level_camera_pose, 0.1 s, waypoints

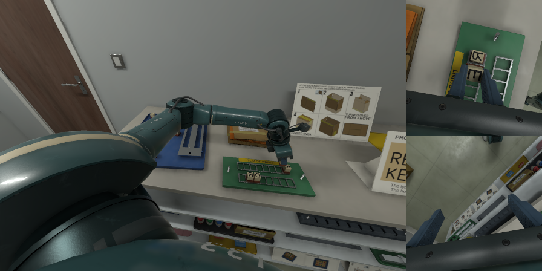R 429 222 -116, 0 100 0, -72 0 70, 110. L 321 413 377, 45 89 7, -10 13 -99, 24. Base. Head 44 38. Camera 1370, 0 61 79, 100 0 0
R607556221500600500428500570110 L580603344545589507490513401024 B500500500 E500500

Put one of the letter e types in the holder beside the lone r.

L580609345545589507491513401011 E499500
